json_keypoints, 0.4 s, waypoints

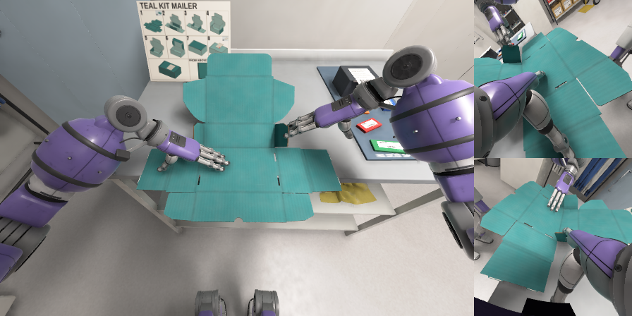R 493 -240 882, -2 -12 -99, 17 98 -12, 96, tips -5 -26 113, 24 148 91, 0 146 108, -18 145 98. L 442 143 814, 0 9 -100, -4 99 9, 96, tips 20 33 112, 27 -144 96, 7 -160 93, -18 -146 97. Base. Head 0 54. Camera 172 -1 1251, 58 0 -81, 0 -100 0
{"right": {"points": [494.7, -225.6, 1000.8, 482.9, -296.8, 888.7, 502.4, -183.3, 874.7], "thumb": [-5.2, -26.4, 112.7], "index": [24.3, 147.7, 91.2], "middle": [-0.3, 146.1, 108.1], "ring": [-17.7, 144.8, 97.7]}, "left": {"points": [441.5, 131.3, 933.9, 439.3, 200.2, 819.8, 444.3, 84.9, 809.0], "thumb": [19.6, 33.1, 112.0], "index": [26.6, -144.4, 96.0], "middle": [6.8, -160.1, 93.1], "ring": [-18.4, -146.0, 96.5]}, "base": [0.0, 0.0, 0.000], "head": [0.001, 0.951]}

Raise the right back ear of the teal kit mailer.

{"right": {"points": [495.8, -181.0, 987.1, 484.1, -252.4, 875.1, 501.9, -138.7, 860.9], "thumb": [-5.9, -27.6, 111.8], "index": [23.9, 136.7, 103.3], "middle": [12.4, 159.0, 93.3], "ring": [-16.8, 145.7, 96.9]}, "left": {"points": [442.9, 130.1, 926.2, 439.9, 200.8, 813.2, 444.0, 85.5, 800.6], "thumb": [15.8, 29.2, 114.8], "index": [26.6, -142.8, 98.1], "middle": [6.3, -160.7, 92.1], "ring": [-18.6, -142.8, 101.0]}, "base": [-0.1, -0.1, 0.000], "head": [0.003, 0.950]}
